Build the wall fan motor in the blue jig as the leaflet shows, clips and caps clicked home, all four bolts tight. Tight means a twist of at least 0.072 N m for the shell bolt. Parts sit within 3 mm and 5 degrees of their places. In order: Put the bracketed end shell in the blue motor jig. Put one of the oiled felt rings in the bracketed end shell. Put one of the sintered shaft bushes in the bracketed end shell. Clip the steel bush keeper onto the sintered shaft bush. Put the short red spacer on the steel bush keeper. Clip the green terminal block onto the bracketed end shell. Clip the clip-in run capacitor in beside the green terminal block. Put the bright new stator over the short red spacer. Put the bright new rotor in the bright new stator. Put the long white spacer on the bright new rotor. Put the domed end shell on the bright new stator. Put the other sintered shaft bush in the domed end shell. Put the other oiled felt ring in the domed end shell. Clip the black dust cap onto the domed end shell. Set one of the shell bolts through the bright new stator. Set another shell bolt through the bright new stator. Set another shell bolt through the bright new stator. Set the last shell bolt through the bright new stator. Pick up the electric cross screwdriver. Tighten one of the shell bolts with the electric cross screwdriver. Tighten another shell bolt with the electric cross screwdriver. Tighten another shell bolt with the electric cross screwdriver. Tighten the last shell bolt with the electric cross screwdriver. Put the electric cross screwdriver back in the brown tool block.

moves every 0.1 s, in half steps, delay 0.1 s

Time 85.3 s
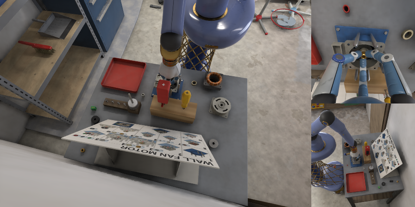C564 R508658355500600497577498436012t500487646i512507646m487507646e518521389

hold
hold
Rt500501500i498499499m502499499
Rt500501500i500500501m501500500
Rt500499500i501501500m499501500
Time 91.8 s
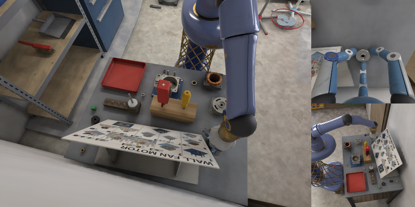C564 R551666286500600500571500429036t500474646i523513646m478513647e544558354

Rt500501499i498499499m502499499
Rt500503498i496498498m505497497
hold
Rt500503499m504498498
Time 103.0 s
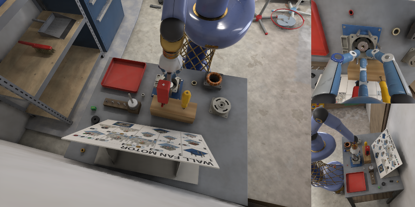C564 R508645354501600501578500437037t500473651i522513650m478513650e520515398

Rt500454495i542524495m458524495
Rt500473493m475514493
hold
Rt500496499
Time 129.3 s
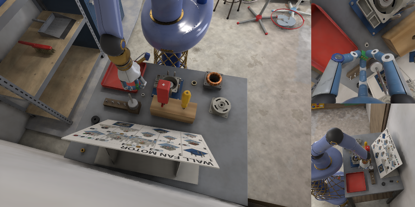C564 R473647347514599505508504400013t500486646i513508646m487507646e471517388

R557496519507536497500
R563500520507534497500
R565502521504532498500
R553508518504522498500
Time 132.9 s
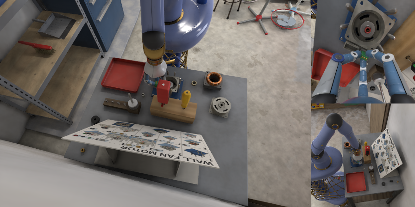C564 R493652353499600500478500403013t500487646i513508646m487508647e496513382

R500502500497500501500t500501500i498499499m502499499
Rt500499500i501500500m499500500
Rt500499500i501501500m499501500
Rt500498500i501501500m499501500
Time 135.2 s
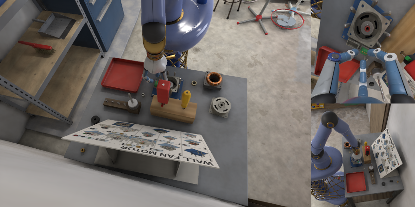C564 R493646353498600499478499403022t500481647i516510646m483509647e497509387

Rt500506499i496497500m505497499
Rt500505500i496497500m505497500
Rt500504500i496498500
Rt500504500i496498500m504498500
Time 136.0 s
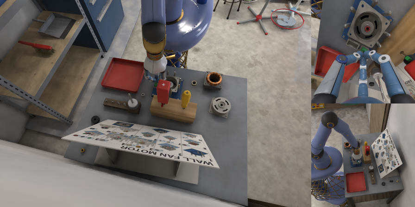C564 R493646353498600499478499403001t500492647i508505647m493504648e497509387

R498508492504500498500t500510495i489493493m512493492
R497512491504500498500t500521487i475486481m526485480
R496512495t500530478i465480466m536479465
R496510499t500531476i464479463m537478462
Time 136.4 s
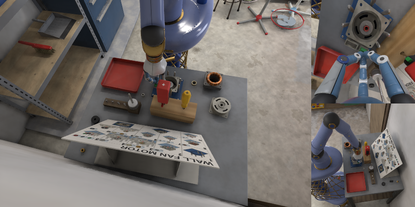C564 R492648352500600501477501403000t500494647i506503647m495504647e495511384

R496508499t500531476m537478462
R497508501
hold
R500502500
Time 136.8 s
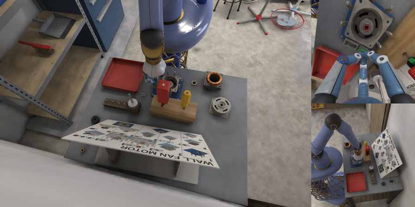C564 R492649352500600501478501403000t500495646i505503646m496503647e495511383

R503498499
R504490501
R503482499
R500478500
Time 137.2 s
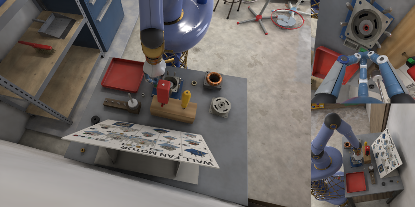C564 R492648352500600501477501403000t500495646i505503646m495504647e495511384

R500480500
R500486500
hold
hold
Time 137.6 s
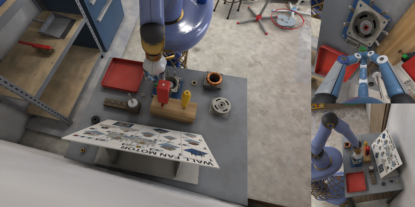C564 R492644352499600501478501403000t500495646i505503646m495504647e496509388

hold
hold
hold
R488492507500502500500t500527480i468481468m533480467
R474482514500504500500t500510491i484491485m516490485
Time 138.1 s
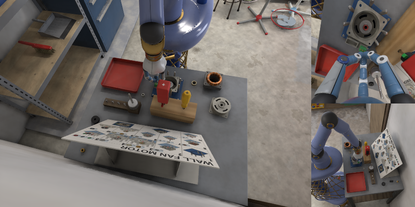C564 R492644352499600501478501403000t500495646i505503646m495504647e496509388

R453468524498508499500t500490499i506503498m494503498
R436458532498514499500t500483500i514508500m485508500
R423450540500518500500t500485502i513508502
R416446543500520500500
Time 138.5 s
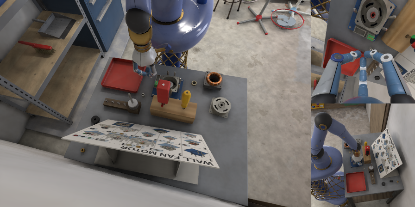C564 R481637357500600500470500405015t500483645i513507645m487507645e493505396

R414446544500524500500
R412446542498526499500
R411448537498528499500
R407454528500530500500
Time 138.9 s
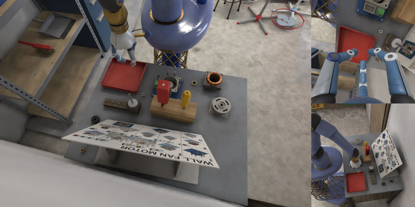C564 R461624367501600498451499413029t500477647i519511646m480511646e492500412

R408474497501530498500
R409498464501530498500
R420522435500532500500e435532443
R436536422497532501500e437542436
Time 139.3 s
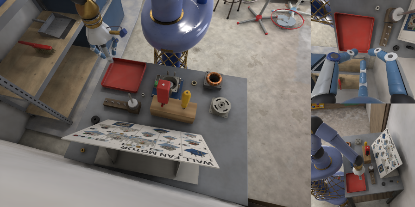C564 R444622364503600498435500424029t500477647i519511646m480511646e486502409

R444544415496532499500
R446544411497532498500
R446544411498534499500
R448544413497532501500
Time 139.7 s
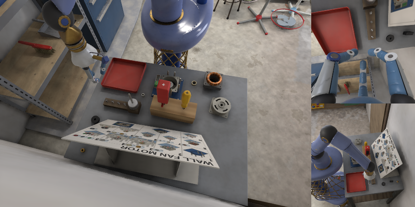C564 R432630346504600497419501441029t500477647i519511646m480511646e473512395

R449544411496530499500
R449544411496530499500
R448546413496528499500
R448546413497526501500
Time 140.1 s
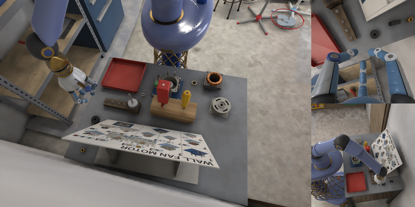C564 R420640328504600495408502461029t500477647i519511646m480511646e465527381

R449544411498524499500
R454546410497524498500
R472550407496520499500
R497550407497518501500
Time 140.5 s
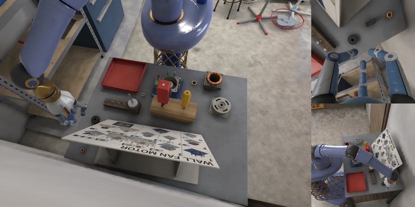C564 R410649310505600494403504477029t500477647i519511646m480511646e458548369

R530544419
R551536438496504502500
R550522461
R533512479
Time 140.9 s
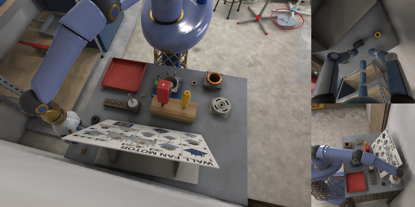C564 R416657295504600493401503483029t500477647i519511646m480511646e459567361

R515504491
hold
hold
R501500498
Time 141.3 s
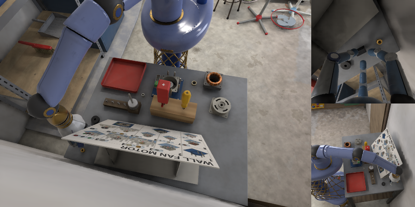C564 R419658294504600492401503483029t500477647i519511646m480511646e461566360

hold
hold
hold
R502510497
R503522495498502499500
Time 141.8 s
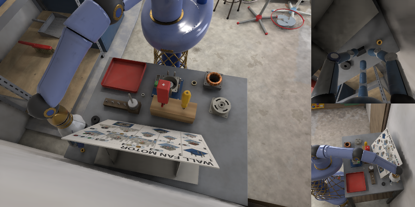C564 R419659294504600492401503483029t500477647i519511646m480511646e461566360

R503526495
R501522498500500500500
R501512498
R500506500
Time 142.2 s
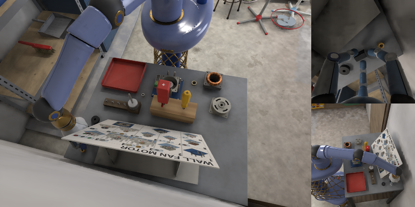C564 R420663293504600492401503484029t500477647i519511646m480511646e461570359

hold
Rt500503500i498499500m502499500
Rt500505500i496498500m504498500
Rt500505500
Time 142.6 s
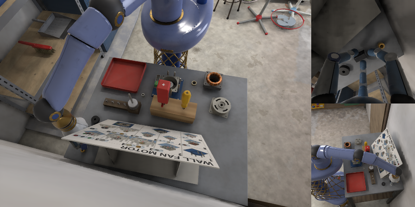C564 R420664293504600492401503484025t500480647i518510646m482511646e461571359

Rt500505500i496498500m504498500
Rt500505500i496498500m504498500
Rt500505500i496498500m504498500
Ri496498500m502499500
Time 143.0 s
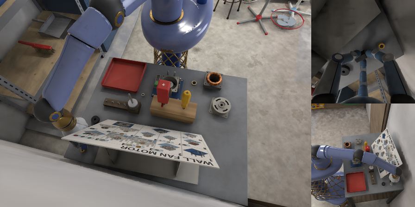C564 R420664293504600492401503484016t500485647i514508647m485509647e461571359

Rt500502499i499499499
Rt500505497i495497497m506496497
Rt500507497i493496496m508495496
Rt500506497
Rm507495496
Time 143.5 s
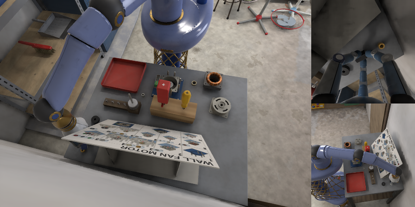C564 R420664293504600492401503484013t500487647i512507646m486509647e461571359

hold
hold
R500490500
R499480502
R501478503
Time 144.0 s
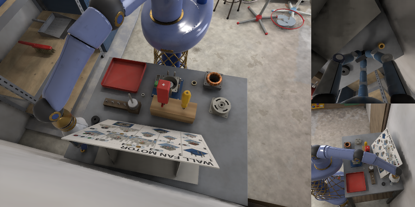C564 R420663293504600492401503484013t500487646i512507646m487509647e461569359

R499482502
R500488500
hold
hold
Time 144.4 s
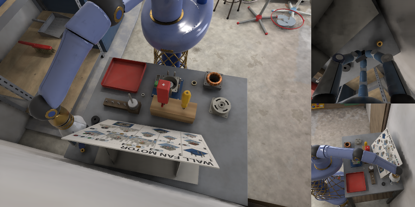C564 R420660293504600492401503484013t500487646i512507646m487509647e461567360

hold
hold
R485494509
R465486520
R448474535
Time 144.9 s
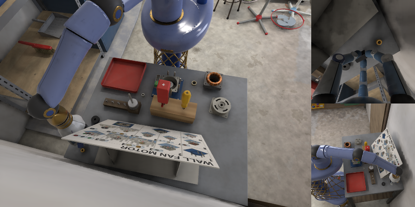C564 R416658295504600492401503484013t500487646i512507646m487509647e460567361

R445462547
R465446556
R497436563
R534438565
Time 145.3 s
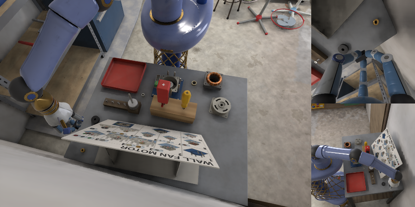C564 R409650304504600491401503484013t500487646i512507646m487509647e457559365

R561452560
R581472551
R592488546i494497497m506494496
R597502542
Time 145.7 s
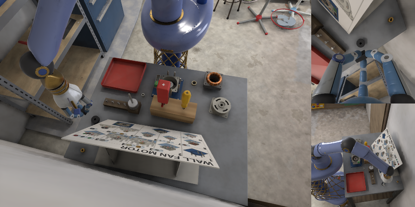C564 R422642316504600491401502484013t500487646i512507646m487509646e464536372

R593510537
R580512531
R566510524
R542506516
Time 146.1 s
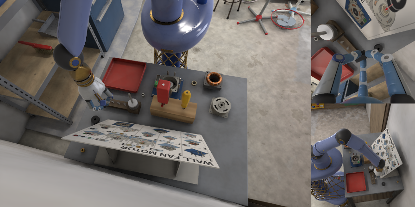C564 R440643323504600491401502484013t500486647i512507646m486508646e473525376

R523504508
hold
R503500502
R502500501501500498500
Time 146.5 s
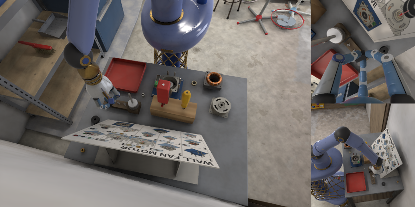C564 R444644325504600492401503484013t500486647i512507646m486508646e476523376

hold
hold
hold
B496499500
B485499500
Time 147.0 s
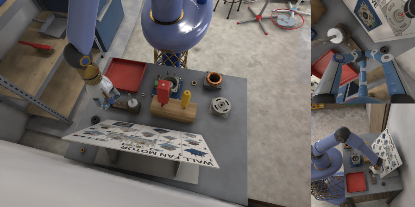C564 R445644325505600492401503484013t500486647i512507646m486508646e476523376

B474500499
B473500499
B483500500
hold
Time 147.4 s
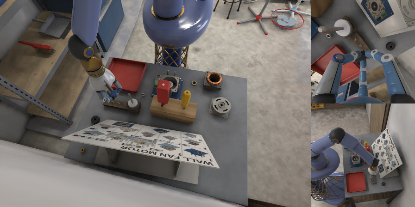C564 R446644334505600492401503484013t500486647i512507646m486508646e477523385

hold
hold
hold
hold
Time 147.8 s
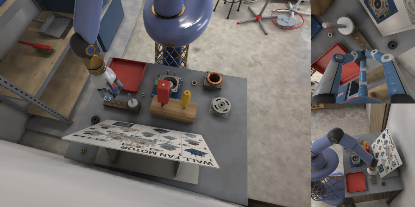C564 R447644335505600492401503484013t500486647i512507646m486508646e478523386

hold
hold
R504500505500496500500
R506500509500490500500
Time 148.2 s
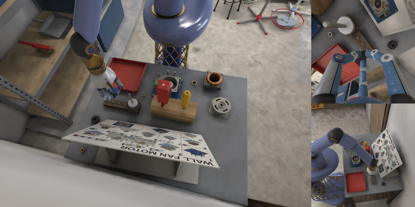C564 R447644335505600492401503484013t500486647i512507646m486508646e478523386

R512498515499480502500i495496498m507495497
R516498520499472502500
R519500522501466503500
R519500522501464503500
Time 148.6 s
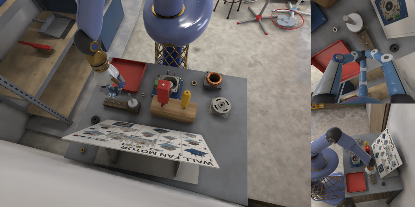C564 R449644338505600492405502468013t500486647i512507646m486508647e478522388

R517500521499462502500
R517498521499462502500
R517500518499462502500
R517500518499460502500
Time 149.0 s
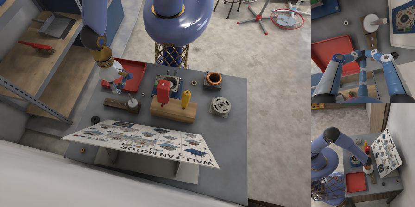C564 R453644343505600493417500443013t500486647i512507646m486508647e478519391

R515500517499460502500
R514498514501462503500m508494496
R514500514502462501500
R514500514500462500500
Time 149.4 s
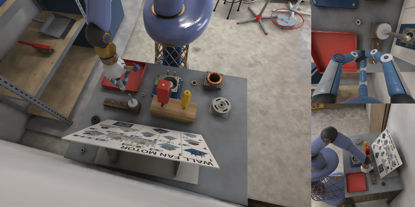C564 R457644346506600494440499420013t500486647i512507646m487508647e477517395

R513500516499462502500
R514498514499462502500
R516500513499462502500
R514500512499462502500
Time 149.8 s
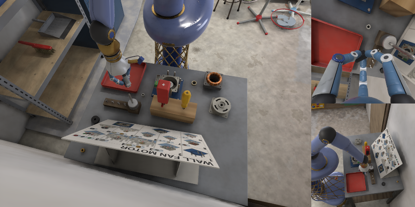C564 R460644349506600495464497407013t500486647i512507646m487508647e476516397

R514500514499460502500
R516498513499462502500
R514498512499462502500
R514500512499462502500
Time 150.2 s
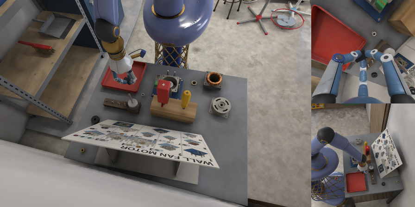C564 R463644352506600495492496400013t500486647i512507646m487508647e475515399

R514500512500462500500
R514500512500462500500
R515500510497460501500
R515500510497460501500i495498498m507494496
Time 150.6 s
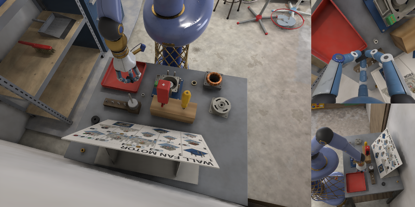C564 R466644354507600496517495402013t500486647i512507646m487508647e475514401

R517500511499462502500
R517500511499462502500
R515500510500462500500
R515500510500462500500
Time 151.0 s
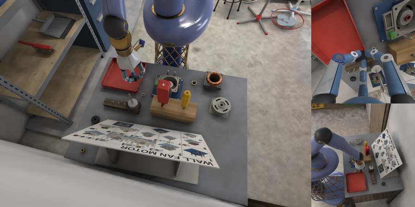C564 R470644357507600497547494412013t500486647i512507646m487508647e474513403

R516500508497462501500
R518498509497462501500
R518498509497462501500
R517500507500462500500
